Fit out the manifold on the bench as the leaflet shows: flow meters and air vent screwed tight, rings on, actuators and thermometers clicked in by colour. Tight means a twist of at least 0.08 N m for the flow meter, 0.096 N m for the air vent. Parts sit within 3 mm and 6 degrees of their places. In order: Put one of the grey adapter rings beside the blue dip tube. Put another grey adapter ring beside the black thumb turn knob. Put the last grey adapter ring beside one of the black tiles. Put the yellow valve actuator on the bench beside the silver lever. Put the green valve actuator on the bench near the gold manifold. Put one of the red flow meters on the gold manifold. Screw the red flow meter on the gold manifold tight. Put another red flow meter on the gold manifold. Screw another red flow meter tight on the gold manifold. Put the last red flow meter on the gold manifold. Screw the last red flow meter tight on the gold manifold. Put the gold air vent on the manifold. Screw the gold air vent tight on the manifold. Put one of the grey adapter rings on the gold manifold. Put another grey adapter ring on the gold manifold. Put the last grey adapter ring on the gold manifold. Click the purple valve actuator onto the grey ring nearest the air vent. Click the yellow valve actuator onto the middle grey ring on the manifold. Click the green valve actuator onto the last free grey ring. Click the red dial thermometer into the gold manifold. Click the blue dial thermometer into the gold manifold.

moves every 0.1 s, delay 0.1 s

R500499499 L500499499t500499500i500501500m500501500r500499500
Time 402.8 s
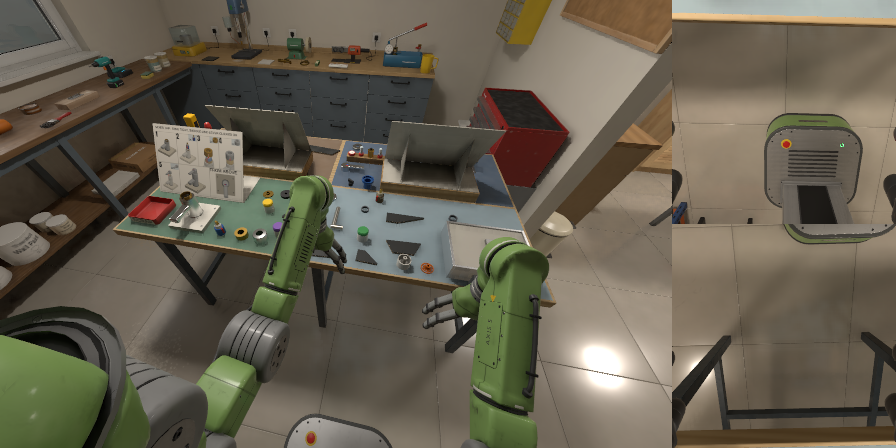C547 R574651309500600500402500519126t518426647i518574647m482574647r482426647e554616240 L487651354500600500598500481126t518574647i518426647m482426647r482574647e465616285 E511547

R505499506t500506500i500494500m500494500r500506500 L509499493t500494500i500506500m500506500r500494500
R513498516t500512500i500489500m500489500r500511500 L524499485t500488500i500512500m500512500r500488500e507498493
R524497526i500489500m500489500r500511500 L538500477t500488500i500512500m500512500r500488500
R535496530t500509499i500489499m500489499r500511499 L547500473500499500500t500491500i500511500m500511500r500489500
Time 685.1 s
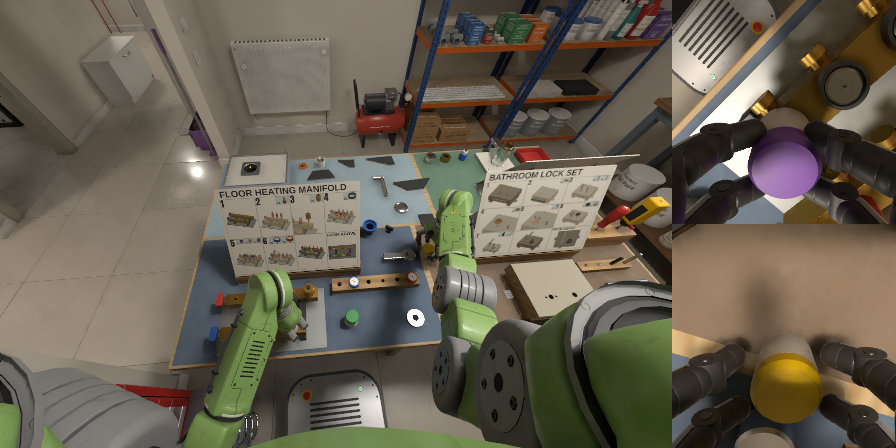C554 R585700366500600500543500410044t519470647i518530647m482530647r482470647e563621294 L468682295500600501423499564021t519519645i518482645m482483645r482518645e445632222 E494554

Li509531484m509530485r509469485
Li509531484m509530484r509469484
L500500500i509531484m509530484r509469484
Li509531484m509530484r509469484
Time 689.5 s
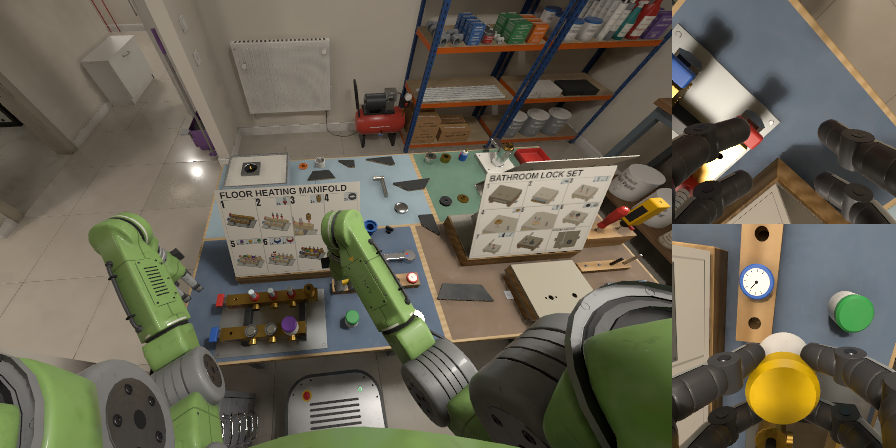C554 R499668320500600500522500402020t519482645i518518645m482517645r482481645e543621258 L392665312500600500423500564040t518528647i518472646m482472646r482528647e439621253 E494554

R450495473500504501500 L453496465
R450497473499504501500 L455496463
R449498473499504501500 L456496462
R449499472499503501500 L456496462
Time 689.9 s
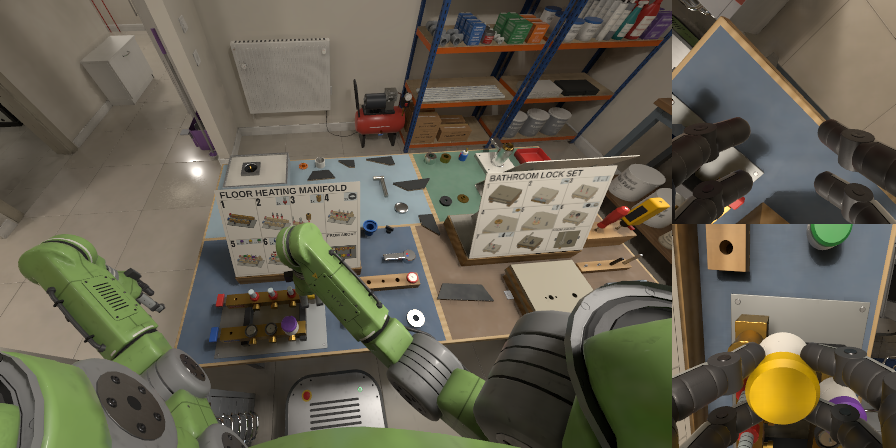C554 R479667309500600500517500401020t519482645i518518645m482517645r482481645e536622260 L373663297500600500423500564040t518528647i518472646m482472646r482528647e433618252 E494554

R449500472500503501500i501473487m501474488r501527488 L457495463
R450500472500504501500 L462496466
R452500473500504501500i501473487m501475488r501527488 L470496473
R458500477500503501500i501474487m501475488r501527487 L483497484
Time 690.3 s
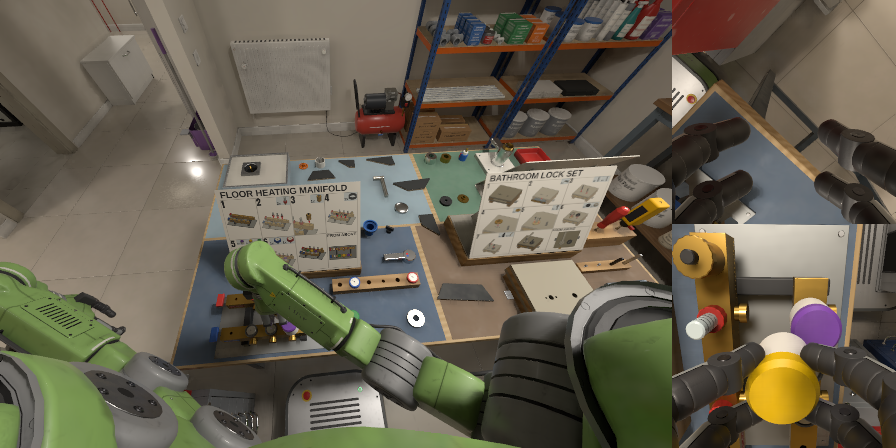C554 R458667298501600500512500401020t520482645i518518645m482517645r482481645e525622263 L357662283500600500423500564040t518528647i518472646m482472646r482528647e425616251 E494554

R467500482500502501500t498516493i501474487m501475488r501527487
R482499489i501474488m501475488r501527488
R495499495i501474488m501475488r501527488
Ri501474488m501475488r501527488
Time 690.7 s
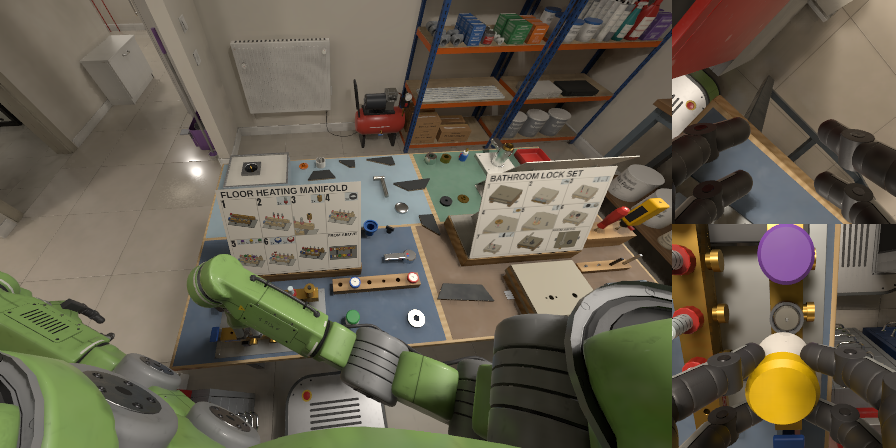C554 R449667293501600500510500400020t519482645i518518645m482517645r482481645e519621263 L356662282500600500423500564040t518528647i518472646m482472646r482528647e425616251 E494554

Ri501474488m501475488r501527488
Ri501474488m501475488r501527488
Ri501474488m502475488r502527488
R500498499i502474488m502475488r502527488
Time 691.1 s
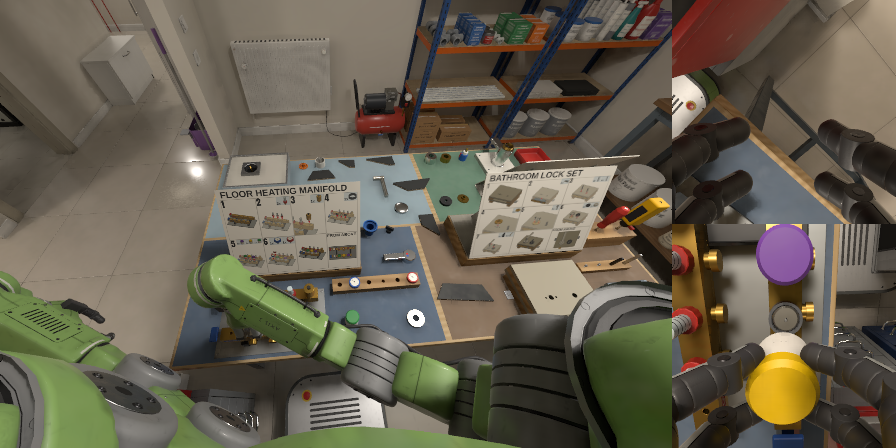C554 R449667293500600500510500400020t519482645i518518645m482517645r482481645e518622263 L356662282500600500423500564040t518528647i518472646m482472646r482528647e425616251 E494554

R501497499i502474488m502475488r502527488 L501500499
Ri502474488m502475488r502527488
Ri502474488m502475488r502527488
Ri502474488m502475488r502527488
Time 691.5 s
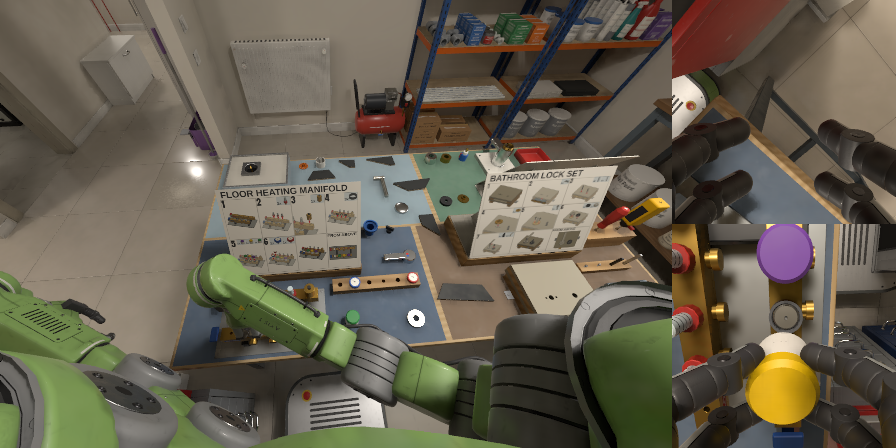C554 R449667293500600500510500400020t519482645i518518645m482517645r482481645e518621263 L356662282500600500423500564040t518528647i518472646m482472646r482528647e425616251 E494554

Ri502474488m502475488r502527488
R505504498i502474488m502475488r502527488
R512512498i502474488m502475488r502527488
R516520498i502474488m502475488r502527488
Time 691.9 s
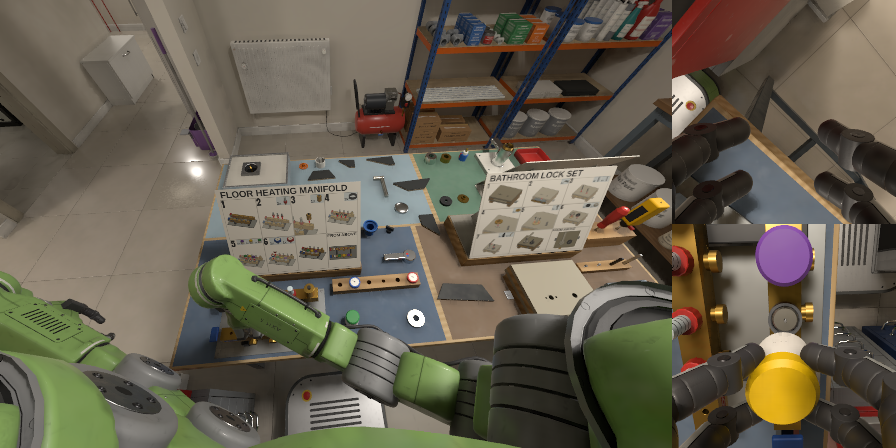C554 R451669293500600500510500400020t519482645i518518645m482517645r482481645e520623262 L356662282500600500423500564040t518528647i518472646m482472646r482528647e425616251 E494554

R513522499i502474488m502475488r502527488
R508521499i502474488m502475488r502527488
R503517499i502474488m502475488r502527488
R501514499i502474488m502475488r502527488
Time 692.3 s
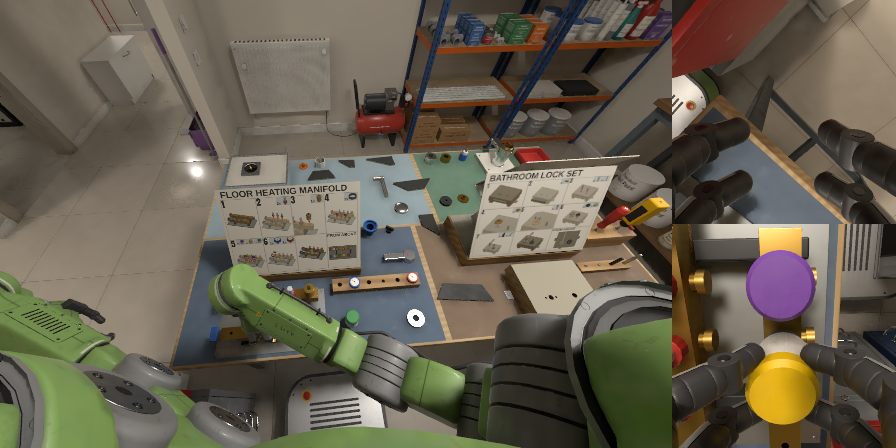C554 R454678293500600500510500400020t519482645i518518645m482517645r482481645e523627261 L356662282500600500423500564040t518528647i518472646m482472646r482528647e424616251 E494554

R500512499i502474488m502475488r502527488
R501511499i502474488m502475488r502527488
R501509499i502474488m502475488r502527488
R502508499i502474488m502475488r502527488
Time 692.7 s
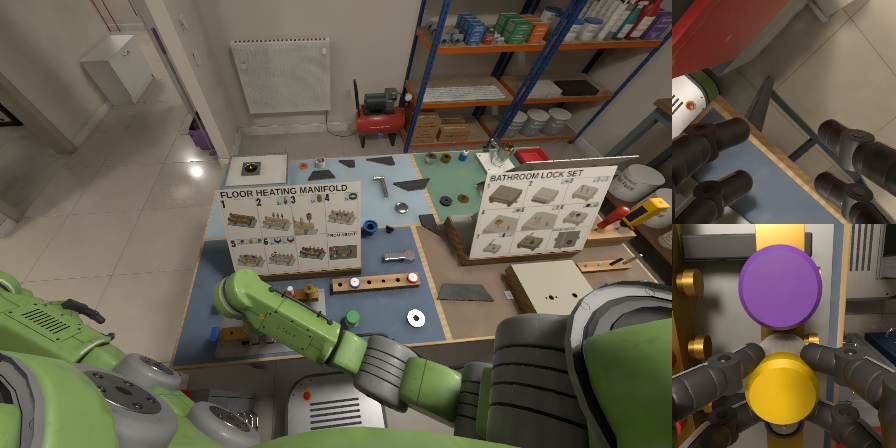C554 R454683293500600500510500400020t519482645i518518645m482517645r482481645e524629261 L356662282500600500423500564040t518528647i518472646m482472646r482528647e425616251 E494554

Ri502474488m502475488r502527488
Ri502474488m502475488r502527488
Ri502474487m502475488r502527487
Ri502474487m502475488r502527487
R501499500500500500500i502474487m502475488r502527487 L501497500
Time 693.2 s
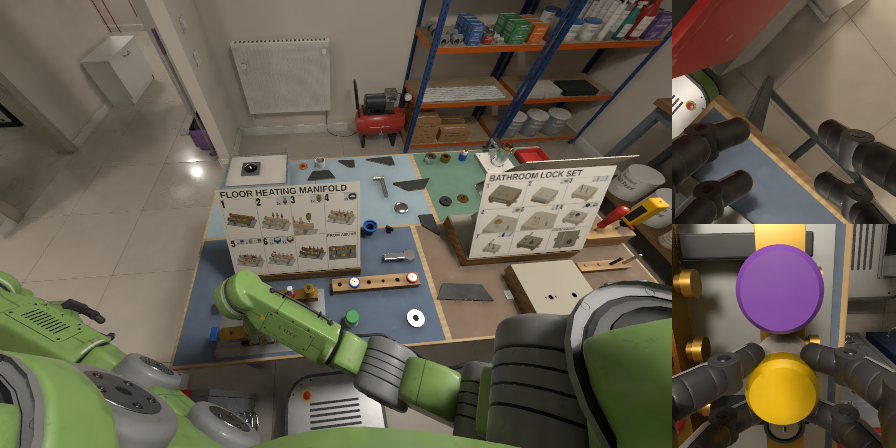C554 R454683293500600500510500400020t519482645i518518645m482517645r482481645e524629261 L356662282500600500423500564040t518528647i518472646m482472646r482528647e424616251 E494554

Ri502474488m502475488r502527488
Ri502474488m502475488r502527488
Ri502474488m502475488r502527488
R501499499i502474488m502475488r502527488 L501496499
